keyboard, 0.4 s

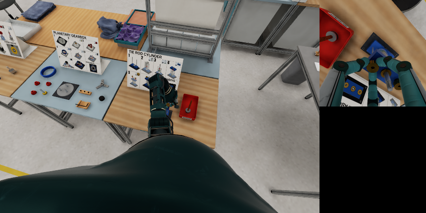R 55 765 449, 0 100 0, -100 0 8, 18, tips 0 -17 152, 15 8 151, -16 9 152. Base. Camera 1720, 0 87 50, 100 0 0

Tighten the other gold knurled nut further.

> e19 x1 index 1 1 2 middle -1 0 0
